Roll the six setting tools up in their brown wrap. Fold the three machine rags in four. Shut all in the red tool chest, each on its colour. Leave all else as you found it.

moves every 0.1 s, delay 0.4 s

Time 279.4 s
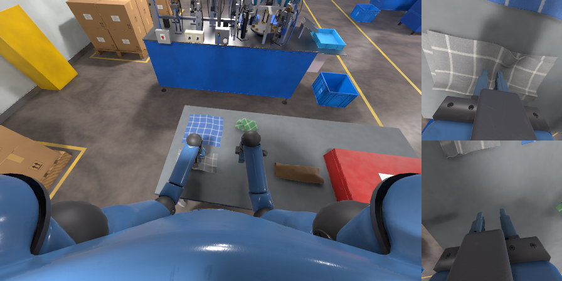C558 R545683335501600508512492599037e554652256 L481703340500600500599500488020e455650264 E500558

L498502500
L498503499
hold
hold
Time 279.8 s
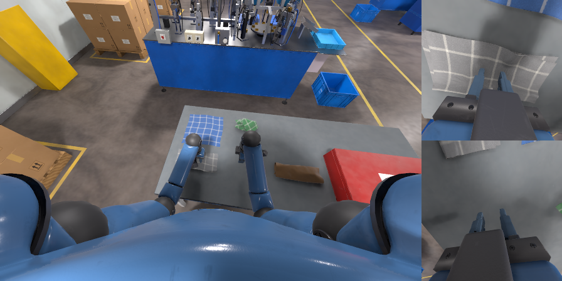C558 R545683335501600508512492599037e554652256 L480703340501600500599499488033e455650264 E500558

hold
L500494499
L500488498499500501500
L503485499
L506484499499501500500
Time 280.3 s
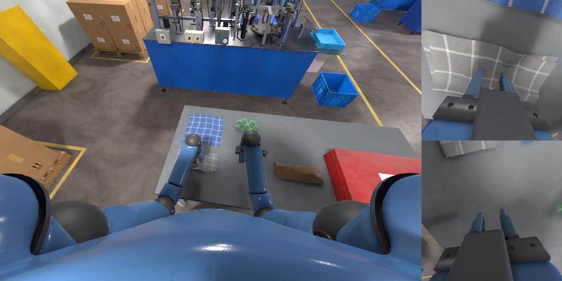C558 R545683335501600508512492599037e554652256 L480703340501600501599499488040e454650264 E500558

L513486498
L521489498
L527491497
L529494496
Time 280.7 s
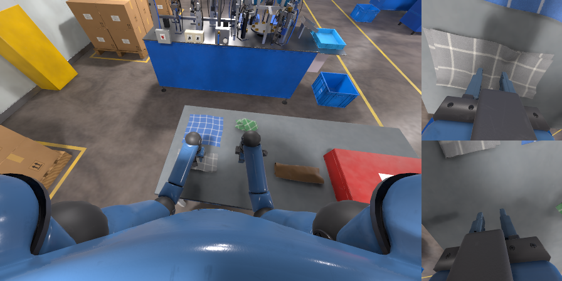C558 R545683335501600508512492599037e555651256 L481699340500600500599500488040e455650264 E500558

L528497496
L526498497
L523500497
L521502497
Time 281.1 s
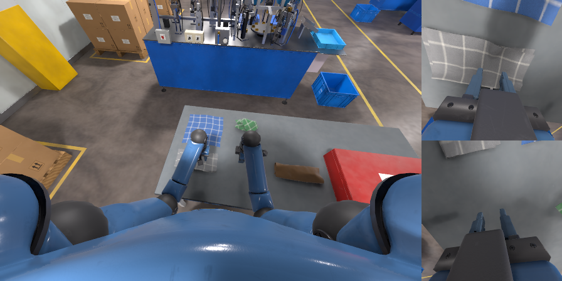C558 R545683335501600508512492599037e554652256 L489693339500600499599500487040e458649267 E500558

L516503498500500500500
L510502499
L505501499
hold
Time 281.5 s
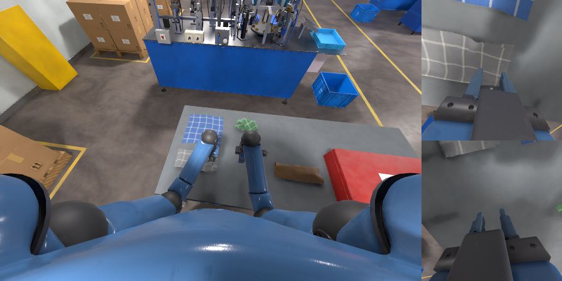C558 R545683335501600508512492599037e554652256 L501693337500600499599500488040e462648269 E500558

hold
L501503501500500500503
L503507501501500500497
L504510501
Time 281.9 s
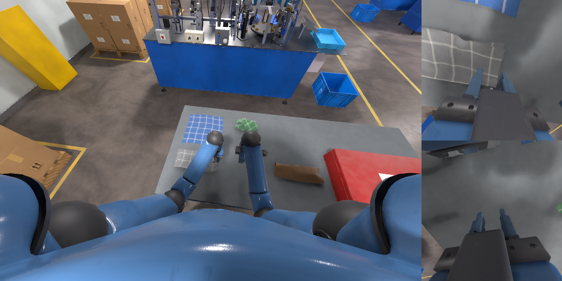C558 R545683335501600508512492599037e554652256 L506694337499600499599500488040e464647270 E500558

L504511501500499500496
L504510501
L504509501501500500500
L503508501
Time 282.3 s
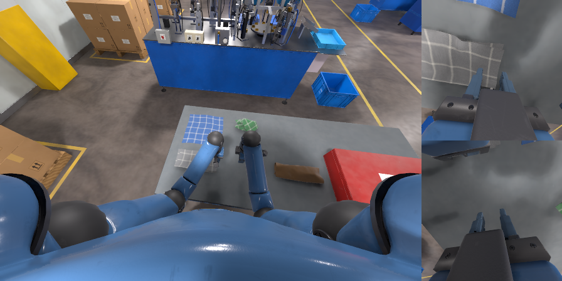C558 R545683335501600508512492599037e555652256 L507695337500600500599500488040e464647270 E500558

L502506501
hold
hold
hold
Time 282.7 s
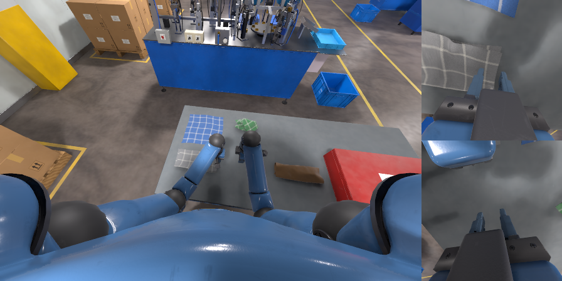C558 R545683335501600508512492599037e554652256 L508700337499600500599501488036e465647270 E500558

L500501500
L500502500
L500503500
L500503500
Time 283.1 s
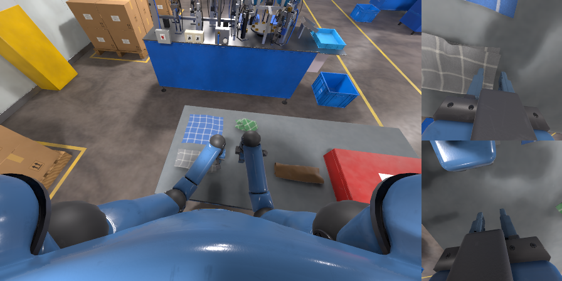C558 R545683335501600508512492599037e554652256 L509701338499600500599501488036e465647271 E500558

L500503500
L499503500
L499504499
hold
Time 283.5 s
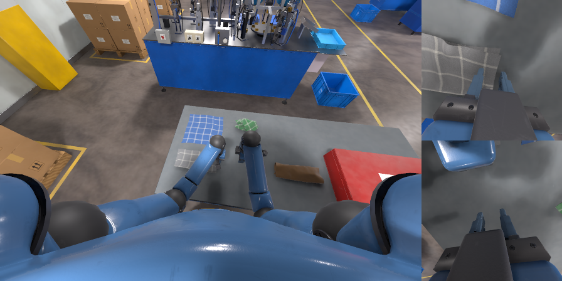C558 R545683335501600508512492599037e554652256 L509703338499600500599501488036e465647271 E500558

hold
hold
L499503500499500500495
L498503500
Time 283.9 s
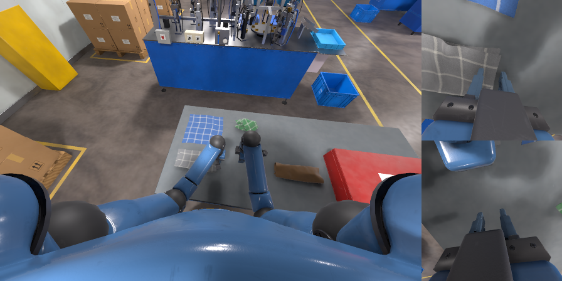C558 R545683335501600508512492599037e554652256 L509703338499600501599501488036e465647271 E500558

L497503500500500500493
L496503500
L497503500500500500493
L497503499500500500493
L497503499500500500493
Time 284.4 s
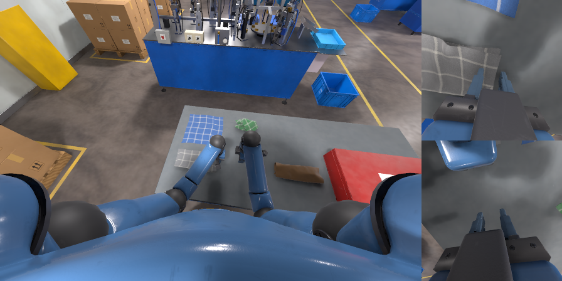C558 R545683335501600508512492599037e554652256 L509703338499600500599501488036e465646271 E500558

R500500500 L497504500
L497504500499500500494
L496503500
L496503500500500500496
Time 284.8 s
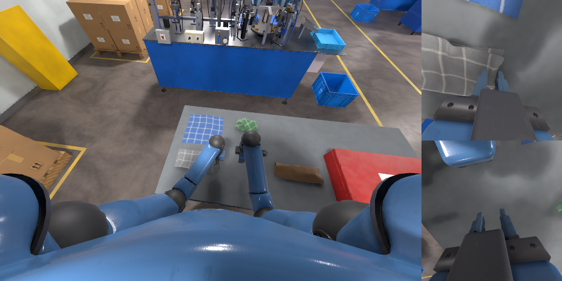C558 R545683335501600508512492599037e555652256 L507703338499600501599501488019e465647271 E500558

L496503500500500500500
L497504500500500500497
L497503500
L497503499499500500497
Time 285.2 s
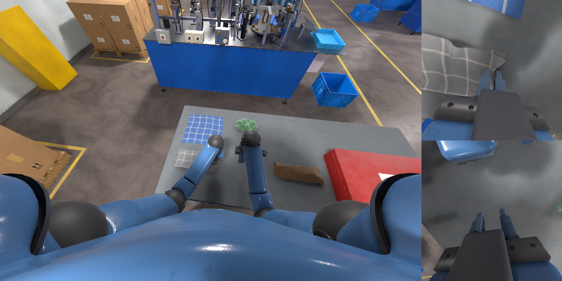C558 R545683335501600508512492599037e554652256 L506703339499600501599501488009e465647271 E500558

L496503500
hold
hold
L498504499
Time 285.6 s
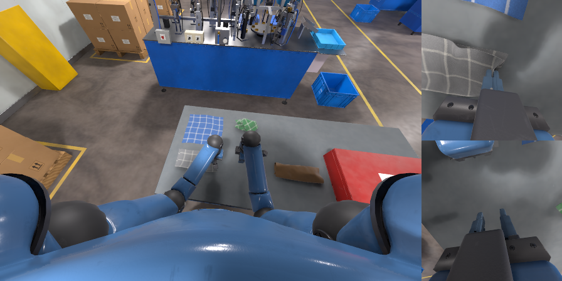C558 R545683335501600508512492599037e554652256 L506703339499600501599501488003e464647270 E500558

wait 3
L498497500500500500500
L497494500500500499500
L497490500499500498500
L496486499499500498500
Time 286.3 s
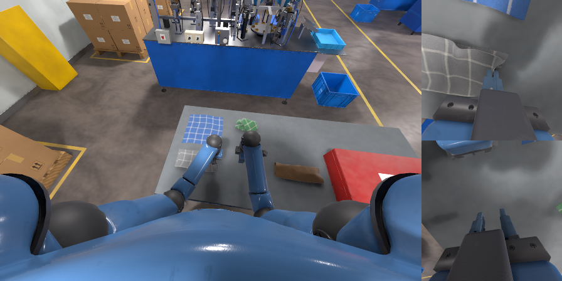C558 R545683335501600508512492599037e554652256 L505703339499600500599501488002e464647270 E500558

L496485500499500497500
L495486500499500496500
L494486501500500495500
L492487501499500495500
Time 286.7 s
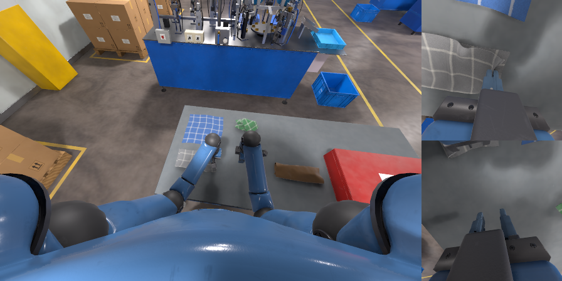C558 R545683335501600508512492599037e555652255 L504699339501600500599499488002e463647269 E500558

L492488501499500495500
L492489501500500496500
L494492501500500497500
L496495501499500498500
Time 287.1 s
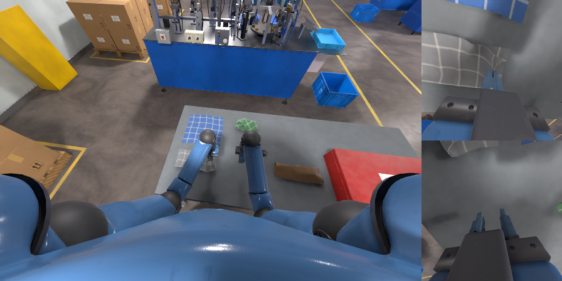C558 R545683335501600508512492599037e554652256 L501693339508600499599492488002e461648269 E500558

hold
hold
L500500500
hold
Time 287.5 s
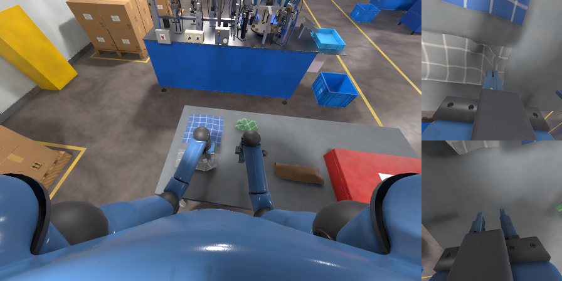C558 R545683335501600508512492599037e555652256 L498689339513599498598487489002e459648268 E500558

hold
L503502499501500501500
L506505499501500503500
L508508498500500504500
L508510498501500504500
L506511499501500505500
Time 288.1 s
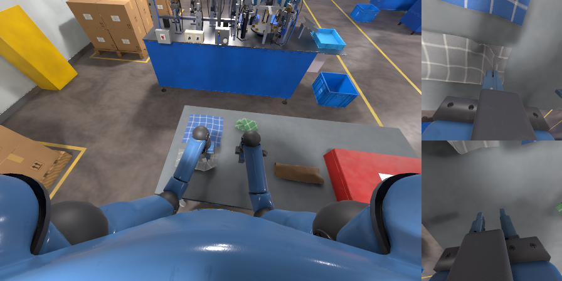C558 R545683335501600508512492599037e554652256 L498689339514599498598486489002e459648269 E500558

L503511500501500505500
L501511500501500504500
L499512499
L498511500500500502500
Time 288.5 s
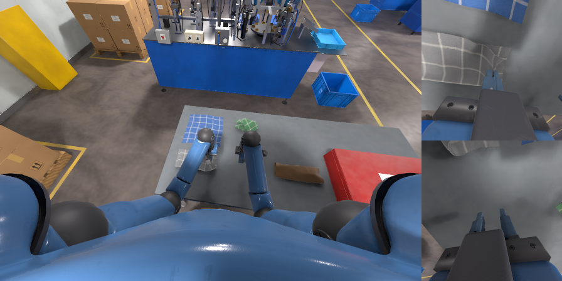C558 R545683335501600508512492599037e554652256 L501692339508600499599492488002e461648269 E500558

L498510500
L499507500501500501500
L498506500
hold
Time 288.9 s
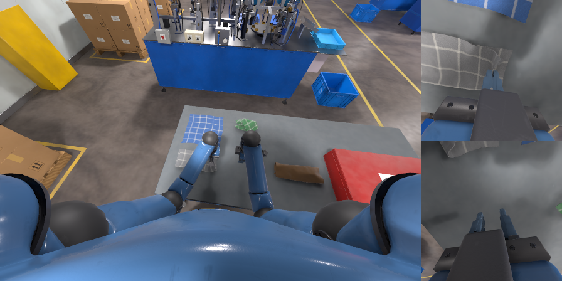C558 R545683335501600508512492599037e554652256 L502697339502600500599498489002e462648269 E500558

hold
hold
L502500500500500500514
L503500500500500501512
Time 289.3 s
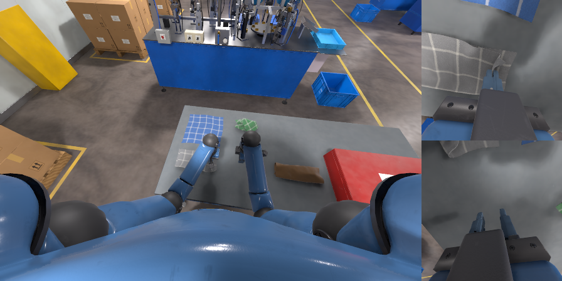C558 R545683335501600508512492599037e554652256 L501701339500600500599500489002e462648269 E500558

L504500500
L503500500499501500519
L503500500
L503500500500500500515
L503500500
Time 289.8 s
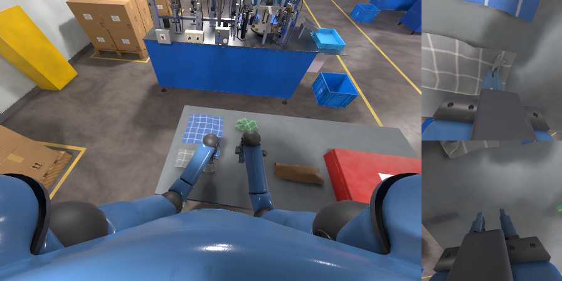C558 R545683335501600508512492599037e555652256 L501701339499600501599501489002e462648269 E500558

L503500500500500500512
L503500500
L503500500
hold
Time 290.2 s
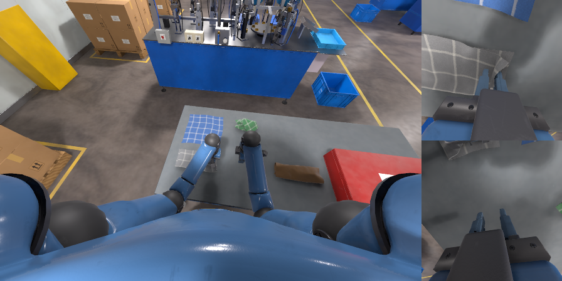C558 R545683335501600508512492599037e554652256 L503701339499600500599501488024e463647270 E500558

hold
hold
hold
L500502500
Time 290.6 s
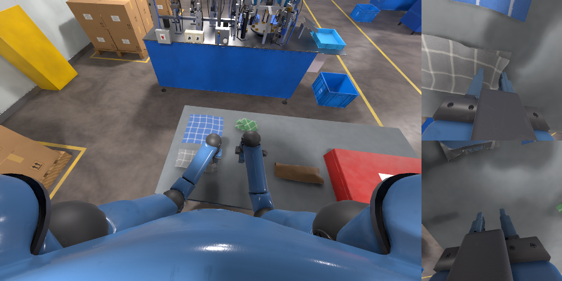C558 R545683335501600508512492599037e554652256 L504702339499600500599501488036e464647270 E500558

L500503500
L500503500
L500503500
L500503500
L500504499
hold
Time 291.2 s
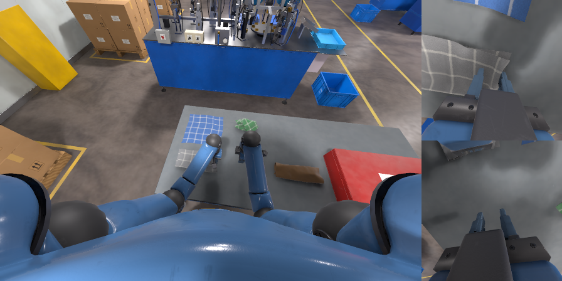C558 R545683335501600508512492599037e554652256 L504702339499600500599501488036e464647270 E500558

hold
L500503500
L500503500500500501495
L499503500
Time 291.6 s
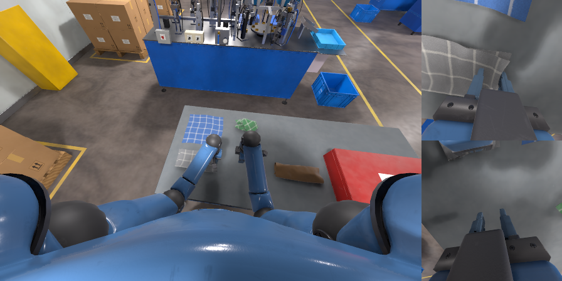C558 R545683335501600508512492599037e555652256 L504703339499600500599501488036e464647271 E500558

L497503500500500500493
hold
L496503500
L496503500499500500493
L496503500
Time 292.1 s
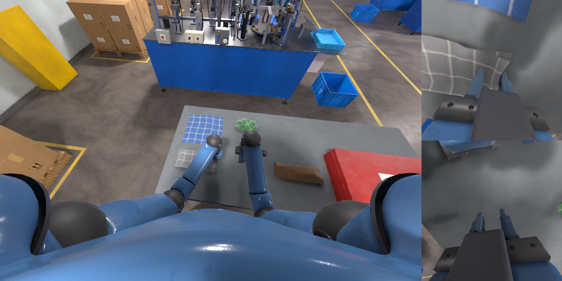C558 R545683335501600508512492599037e554652256 L504703339499600500599501488036e464647271 E500558

L497504500500500501496
L497504500500500501493
L496503499
L496503500500500500494
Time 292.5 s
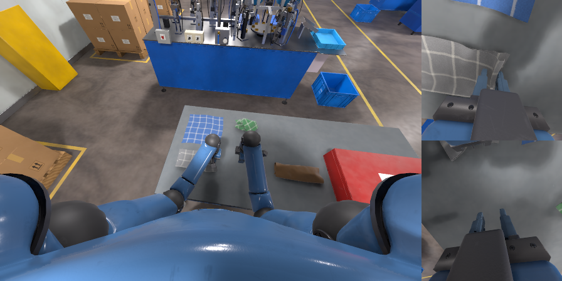C558 R545683335501600508512492599037e554652256 L503703340500600500599500488022e463647270 E500558

L496504500
L496504500500500500497
L496503499
L496503499499500500497
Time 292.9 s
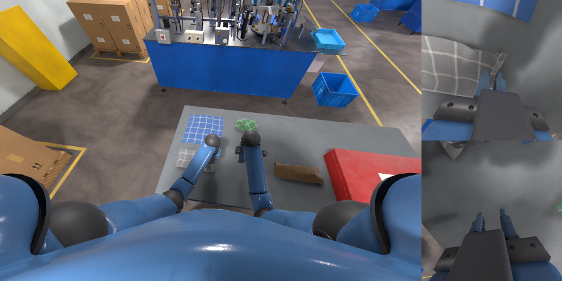C558 R545683335501600508512492599037e554652256 L502703340499600500599501488009e463647270 E500558

L496504500
hold
hold
hold
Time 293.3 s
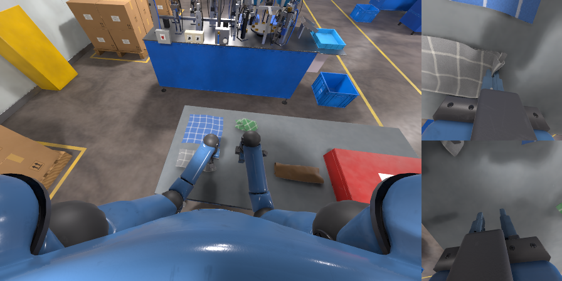C558 R545683335501600508512492599037e554652256 L501703340499600500599501487003e462647270 E500558

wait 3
L498498500
L497494499500499499500
L496490499500499498500
L494486499500499498500
L494485500499500497500
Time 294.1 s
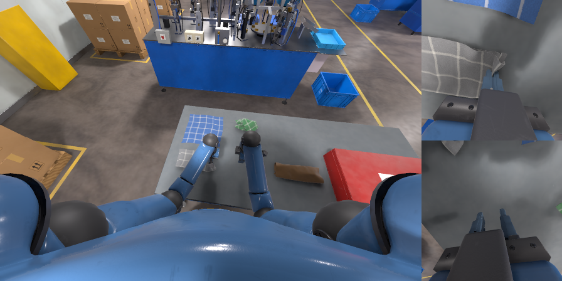C558 R545683335501600508512492599037e554652256 L501703340500600500599500487003e462647270 E500558

L493486501499500496500
L492487502499500495500
L491488502499500494500
L490488502499500493500
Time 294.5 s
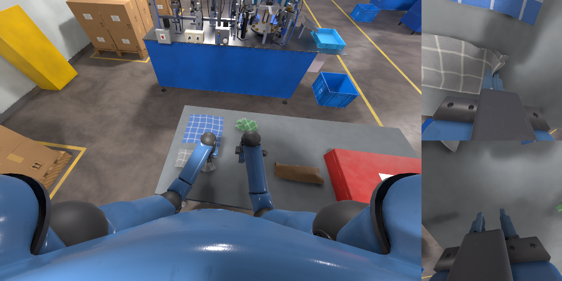C558 R545683335501600508512492599037e554651255 L499699339502600500599498489003e461648269 E500558

L490488501499500493500
L489489501499500493500
L488491501499500493500
L488493501499500493500
